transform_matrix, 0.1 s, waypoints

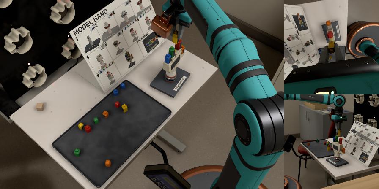R 429 -426 270, 0 1 -100, -99 15 0, 19. Camera 155 405 1089, 26 -52 -81, -90 -44 -1
matrix: -0.147 -0.989 0.002 0.429 -0.989 0.147 0.007 -0.426 -0.007 -0.001 -1.000 0.270; gripper: 0.019

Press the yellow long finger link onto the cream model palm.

matrix: -0.147 -0.989 -0.001 0.430 -0.989 0.147 0.001 -0.427 -0.001 0.001 -1.000 0.245; gripper: 0.011
